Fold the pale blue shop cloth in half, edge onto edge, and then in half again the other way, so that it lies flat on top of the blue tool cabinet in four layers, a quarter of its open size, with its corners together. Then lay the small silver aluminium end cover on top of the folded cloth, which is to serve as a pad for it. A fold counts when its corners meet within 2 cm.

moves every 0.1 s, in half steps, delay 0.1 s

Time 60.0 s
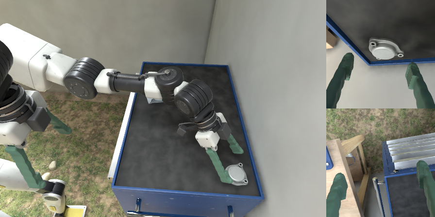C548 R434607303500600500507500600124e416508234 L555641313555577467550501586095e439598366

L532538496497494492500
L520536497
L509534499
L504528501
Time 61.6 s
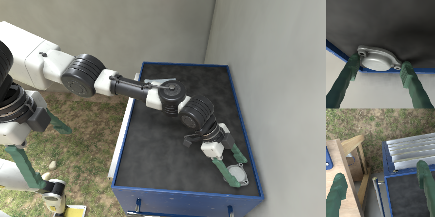C548 R434608303500600500507500600124e417508234 L560648313558575468548500588071e439596365

L483444510
L491470507
hold
L501500498
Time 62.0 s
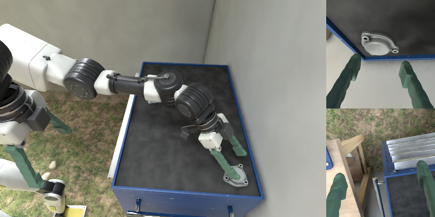C548 R434607303500600500506500600124e416508234 L557640314558575468548500588071e438600367

hold
hold
hold
L503510497500500500524
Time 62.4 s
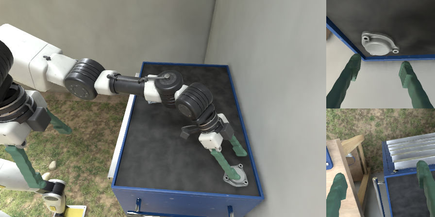C548 R434607303500600500506500600124e417508234 L557640314558575468548500588071e438600367

L507520494501500498500
L507528492
L507534492
L509532495
